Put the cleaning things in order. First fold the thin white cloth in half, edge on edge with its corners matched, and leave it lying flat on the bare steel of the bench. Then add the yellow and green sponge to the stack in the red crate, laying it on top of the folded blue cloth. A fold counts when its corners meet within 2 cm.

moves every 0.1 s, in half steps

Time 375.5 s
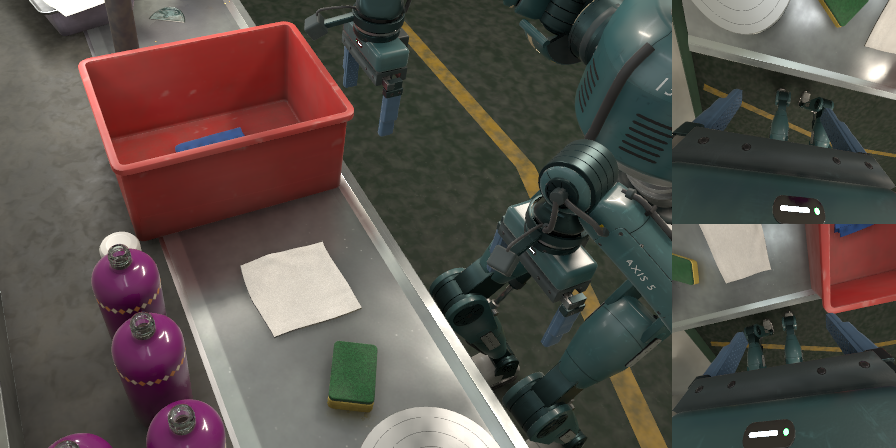C548 R523662451500600500460500591110e535630521 L571673371500600499460501592110e623651330

R500500500500500500460
R494510495500500500460
R486526488500500500460e501494494
R470548478500500500460e497500487
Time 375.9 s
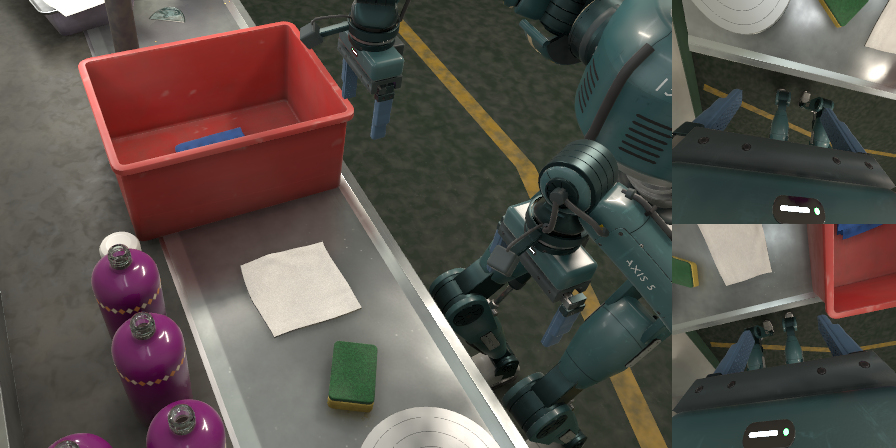C548 R521666449500600501460500591085e534630521 L571673371500600499460501592110e623651330

R453566468500500500460e492516473
R442582461500500500460
R441590460500500500462
R441590460
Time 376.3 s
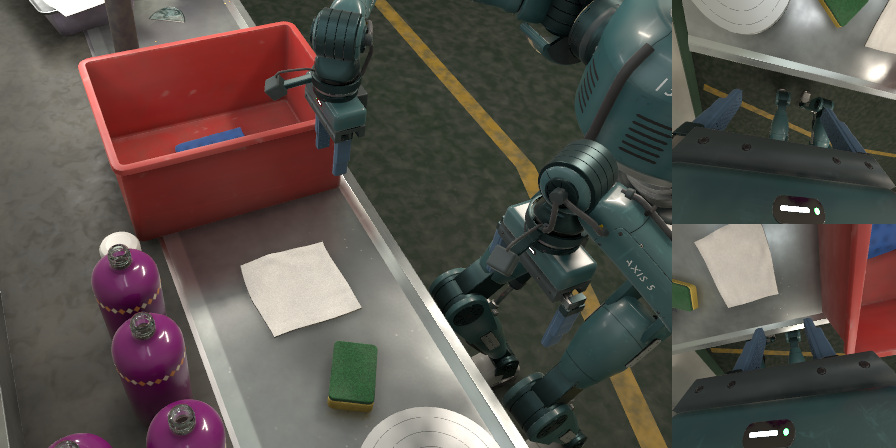C548 R510683441501600501460500591049e532635513 L571673371500600499460501592110e623651330

R441588460
R441588462
R439590464498502501500
R448592469
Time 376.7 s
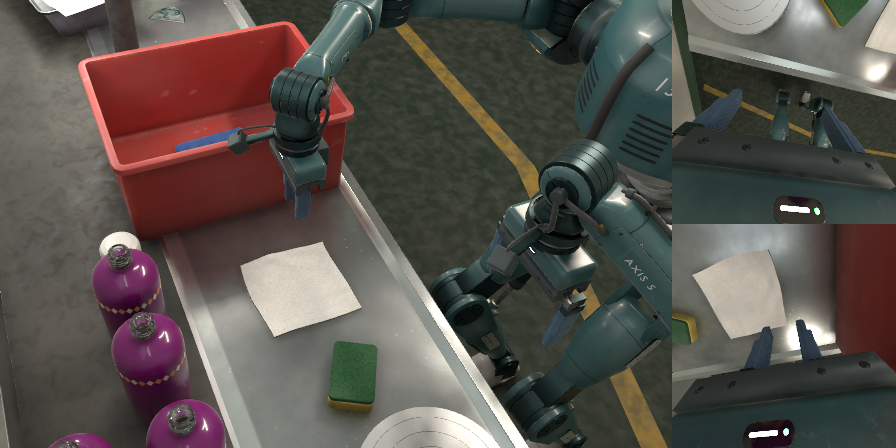C548 R497701433501600501460500592034e531644501 L571673371500600499460501592110e623651330

R462596474
R479584483
R491562492
R497536500
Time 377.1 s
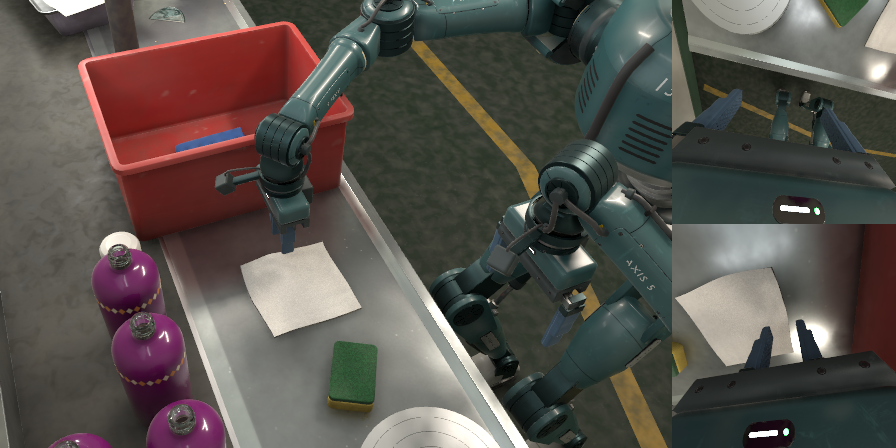C548 R493717430501600501460500592034e533653494 L571673371500600499460501592110e623651330

R500516500
R498506501
R500502500
hold
hold
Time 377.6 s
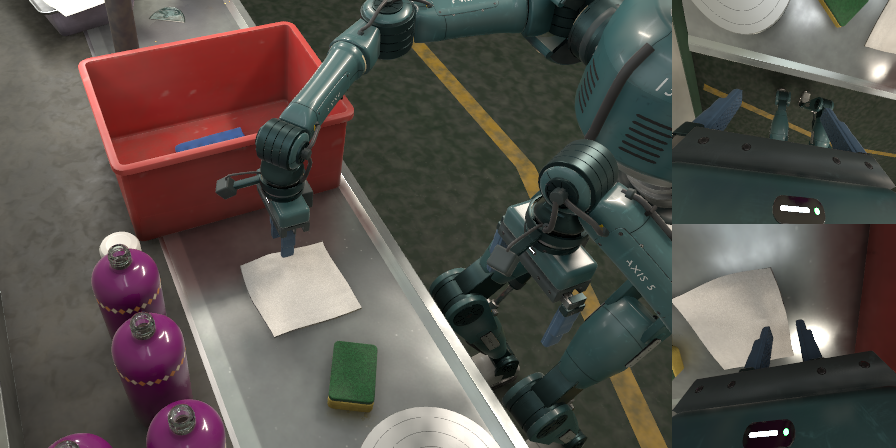C548 R493718431500600500460500592034e533654494 L571673371500600499460501592110e623651330

hold
R500508500
R502524499
R503532500501502502500
R502530499
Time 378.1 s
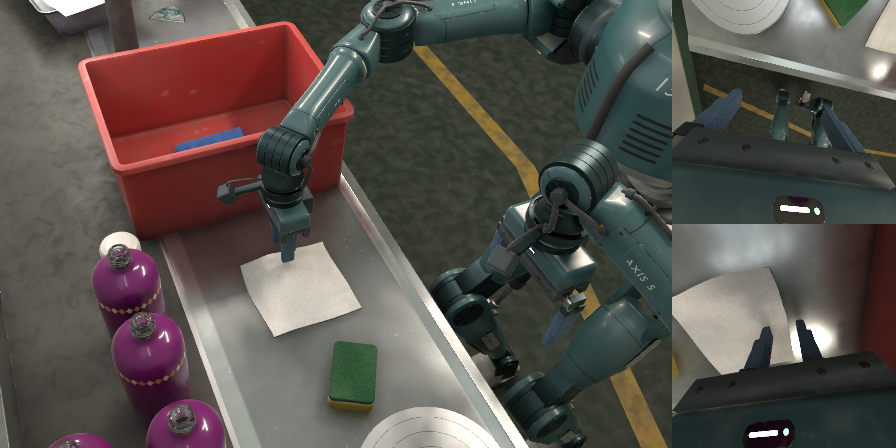C548 R493722431500600501461499592034e533656493 L571673371500600499460501592110e623651330

R502520499
R502514499
R500508500
R500508500
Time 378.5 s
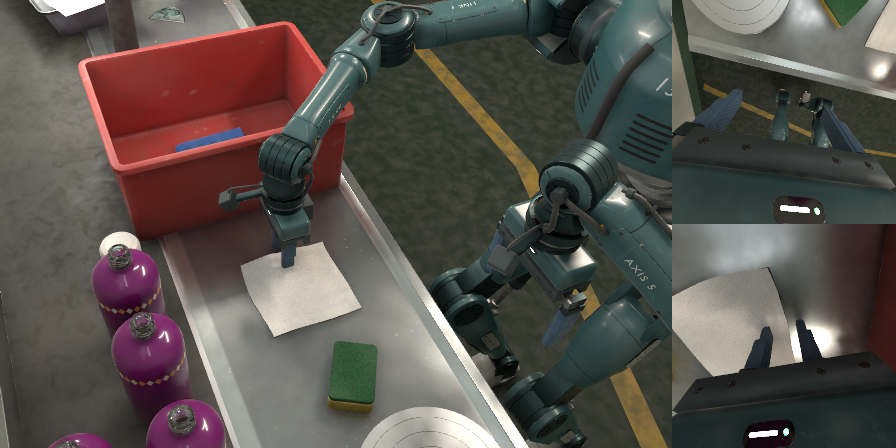C548 R493725430500600501461499592034e533657493 L571673371500600499460501592110e623651330

hold
R500508500502500499467
hold
R501506502
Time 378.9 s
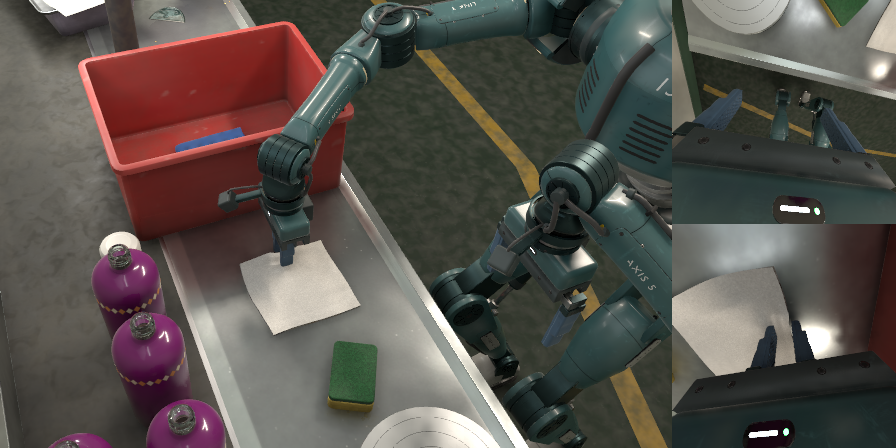C548 R493725430500600501461500592018e533657492 L571673371500600499460501592110e623651330

hold
hold
R500508503500500500500
hold
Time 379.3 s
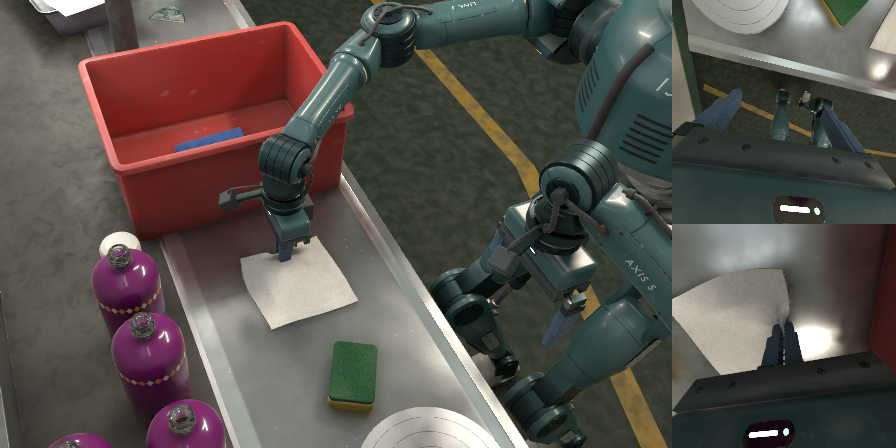C548 R494725430500600500461500592004e533657493 L571673371500600499460501592110e623651330

hold
R502488496
R505472491
R510456480
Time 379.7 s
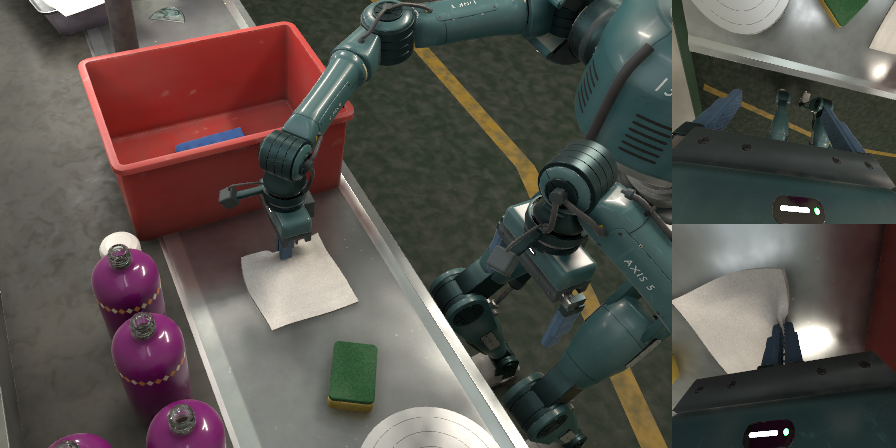C548 R494722429500600501461499592004e533656492 L571673371500600499460501592110e623651330

R512448473
R515450463
R518460458
R523474452500498500500
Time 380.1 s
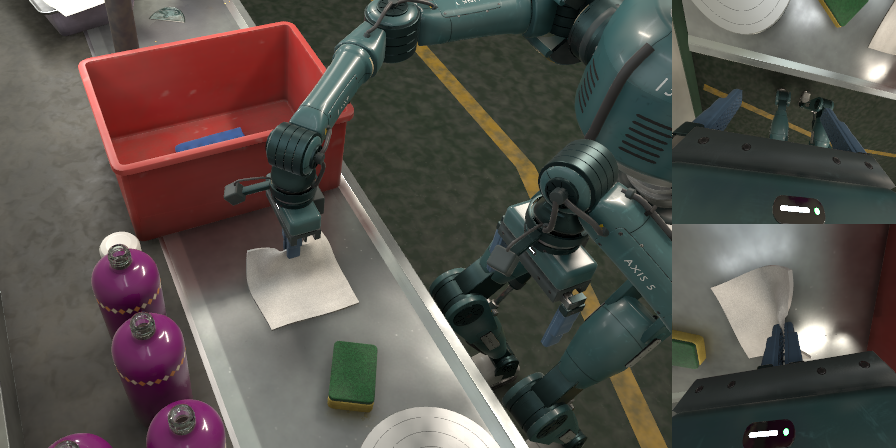C548 R498712421500600501461499592004e534651488 L571673371500600499460501592110e623651330

R525490448
R524506446500498500500
R521518449
R518526458
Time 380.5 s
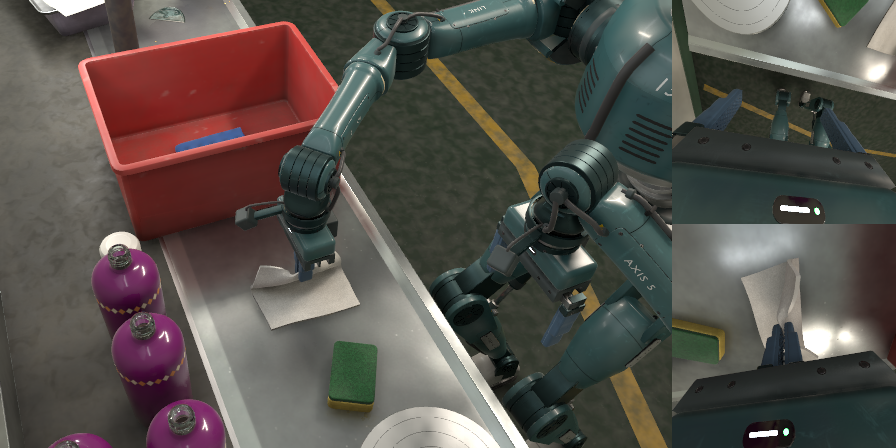C548 R503714410500600501460499592004e537652477 L571673371500600499460501592110e623651330

R514532466
R510532474500498500500
R510528480
R506516488
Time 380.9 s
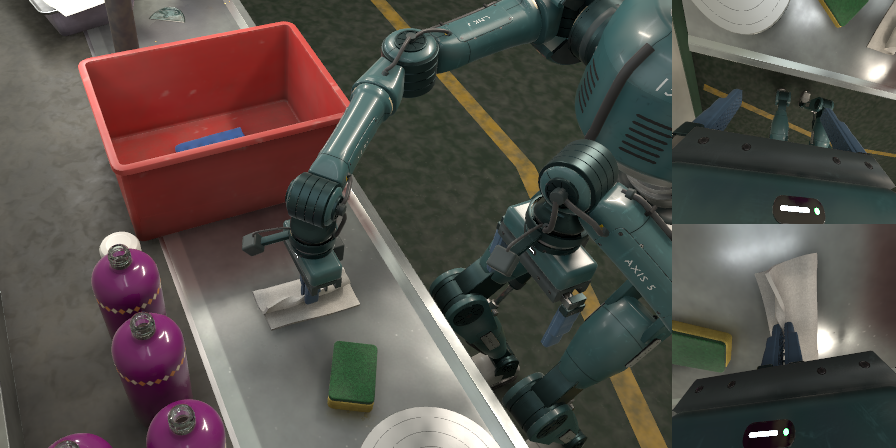C548 R505720405500600501459499591004e540655471 L571673371500600499460501592110e623651330

hold
hold
hold
R500498500500500500524
hold
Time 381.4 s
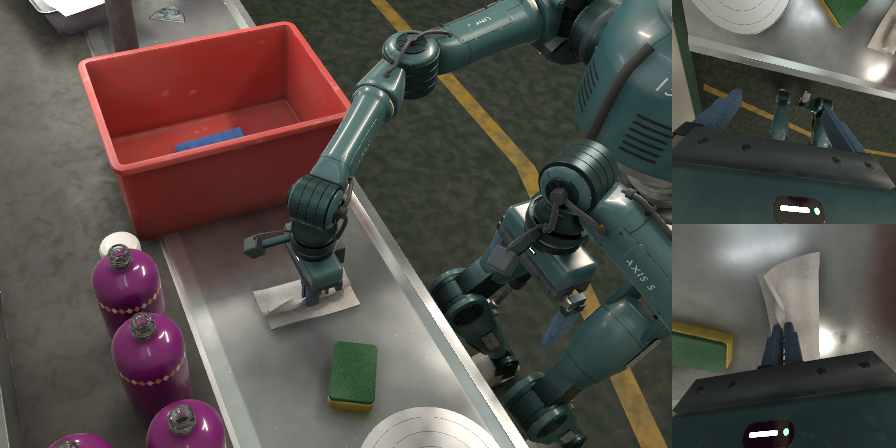C548 R505720404500600501459499591004e540655470 L571673371500600499460501592110e623651330

hold
hold
hold
hold
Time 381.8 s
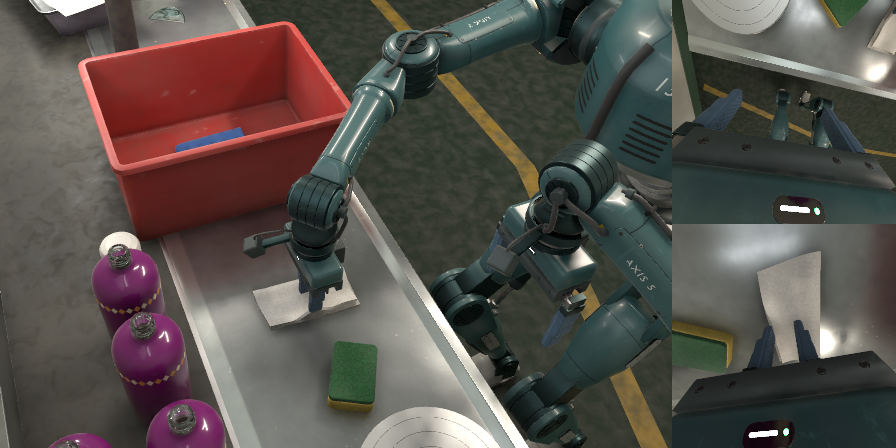C548 R505720404500600501459499591028e540655470 L571673371500600499460501592110e623651330

R500492500
R502474499
R506452488498504501540
R510436474498508504540
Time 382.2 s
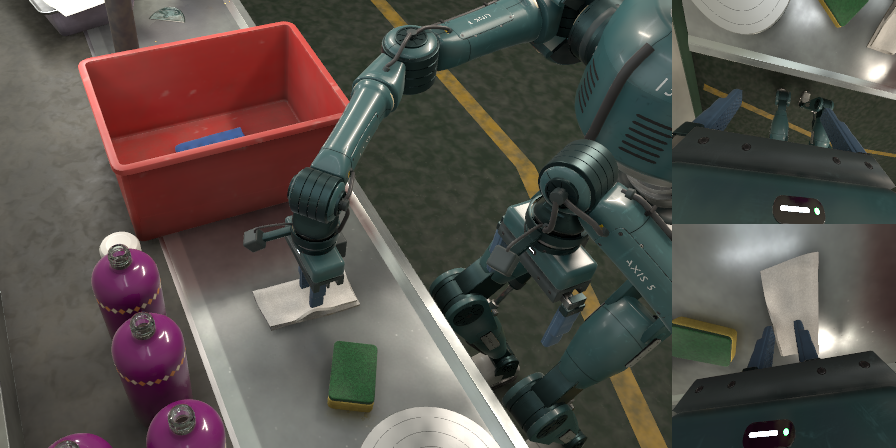C548 R505715404500600500460500592028e540652470 L571673371500600499460501592110e623651330

R521442458496514508540
R531466446493524513540
R536490439491528515540
R535498440492530516540
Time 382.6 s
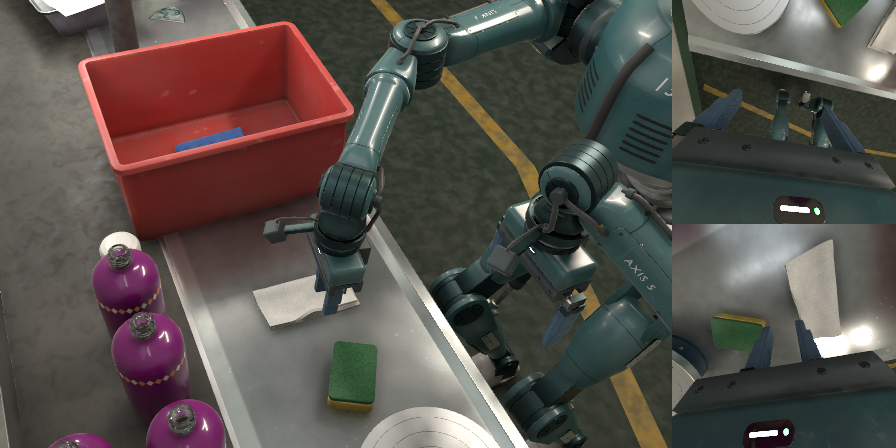C548 R511707393491600497474501597037e542648466 L571673371500600499460501592110e623651330

R534502439492530516540
R532506437491530517540
R532512440489530516540
R531514446491530515540
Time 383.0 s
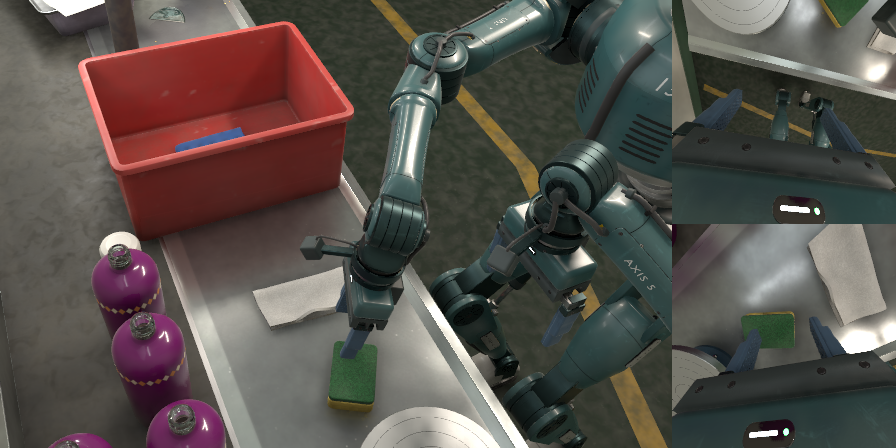C548 R518708380479597494496505600073e548648457 L571673371500600499460501592110e623651330

R527512456493524513537
R518510471495516509500
R509506483496510505500
R504504492
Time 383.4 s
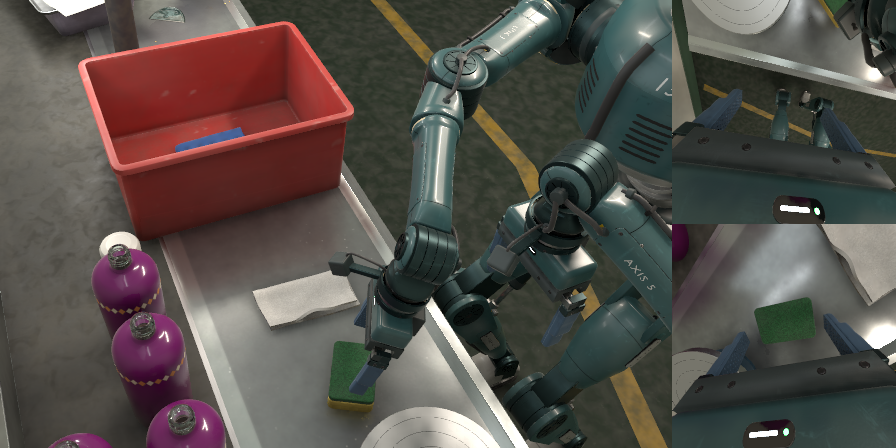C548 R523710373471595493509510599109e554649450 L571673371500600499460501592110e623651330

R503502498498502501500
hold
hold
hold
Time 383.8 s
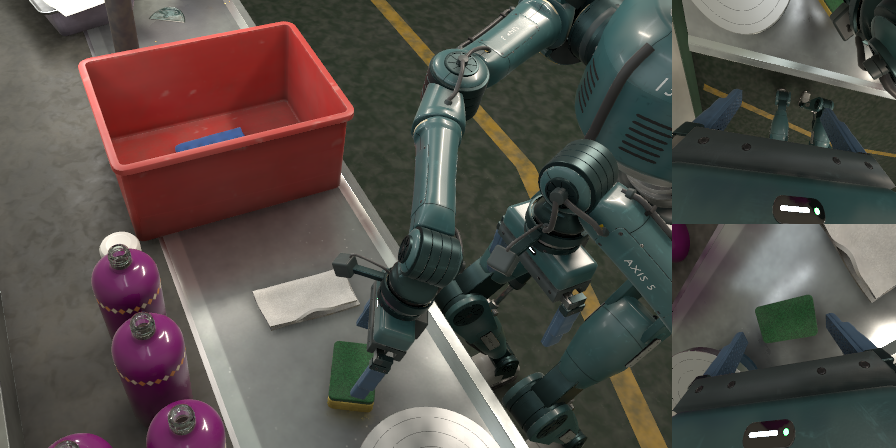C548 R523710373470595493510510599110e554650450 L571673371500600499460501592110e623651330

R494516499
R488534497
R490546497
R496546498501500502500
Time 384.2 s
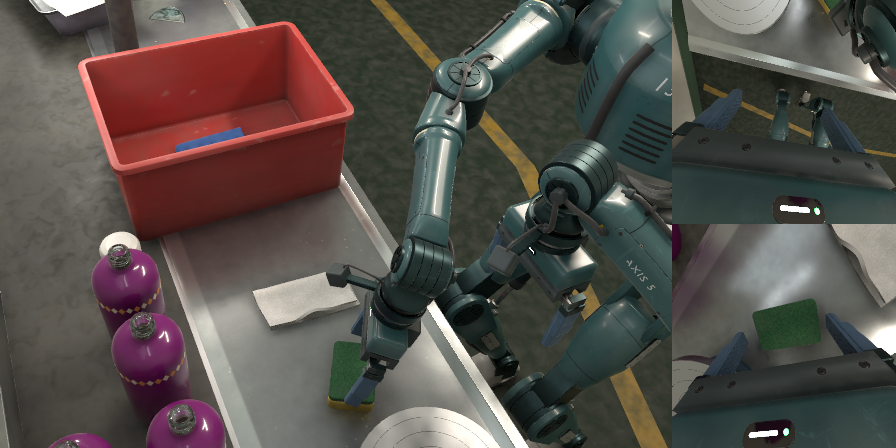C548 R521716373471595493510510599110e556653448 L571673371500600499460501592110e623651330

R497544500
R499536498
R499520498
R499508498
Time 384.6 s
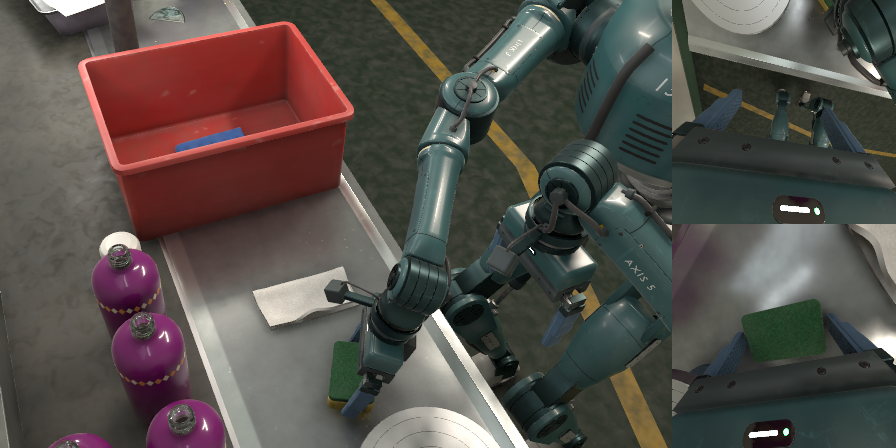C548 R521723373470595494510510599110e559657447 L571673371500600499460501592110e623651330

hold
hold
R500498500500500500464
hold
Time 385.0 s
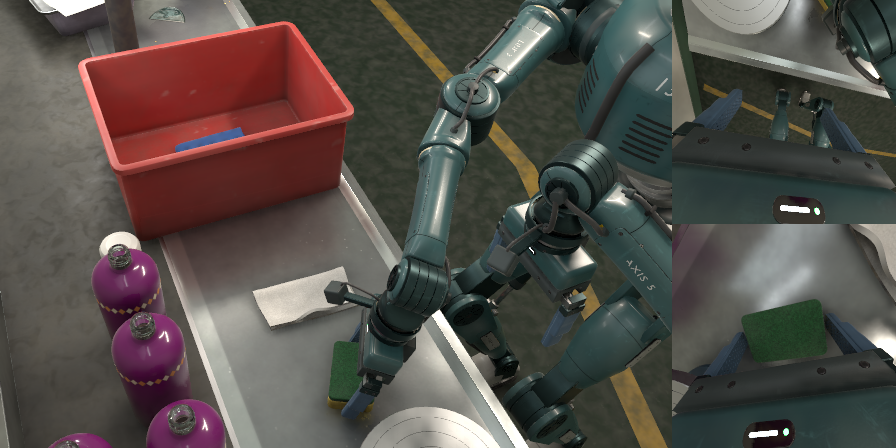C548 R521723372470595494510510599105e560657446 L571673371500600499460501592110e623651330

hold
hold
hold
hold
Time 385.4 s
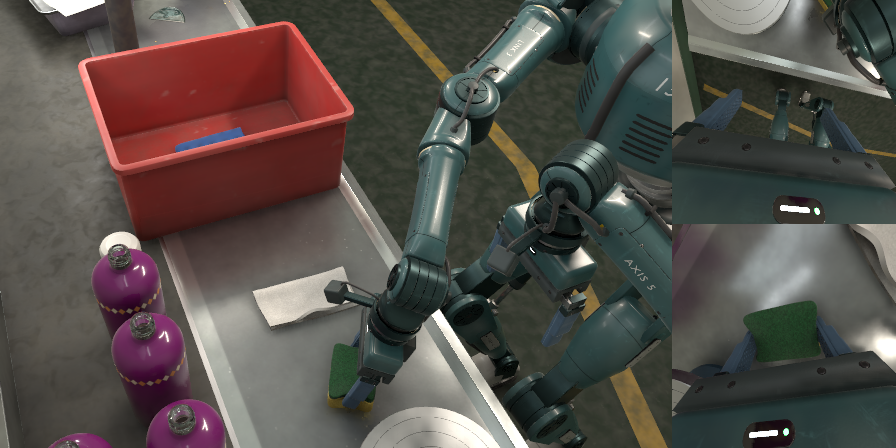C548 R521723372470595494510510599076e559657446 L571673371500600499460501592110e623651330

hold
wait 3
R500482500
R500460503
R489438521
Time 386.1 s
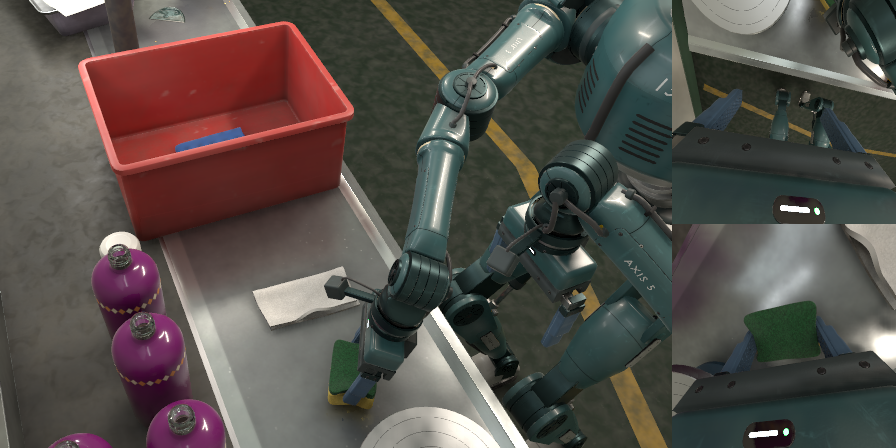C548 R521719373470595494510510599076e558655447 L571673371500600499460501592110e623651330

R475428542499496498500
R462428562499494498500
R458434573502492499500
R456440580503492500500
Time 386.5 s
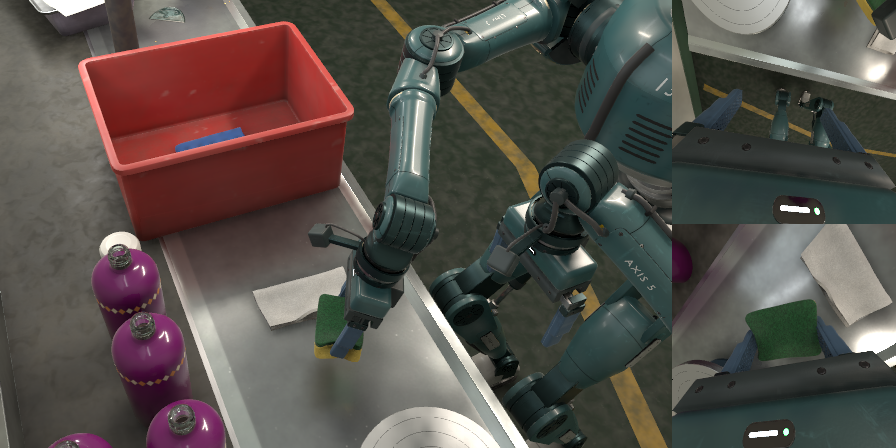C548 R514705384470595492506510599076e544646462 L571673371500600499460501592110e623651330

R456442580502490499500
R455438583502490499500
R454436581502492499500
R456434580502492499500
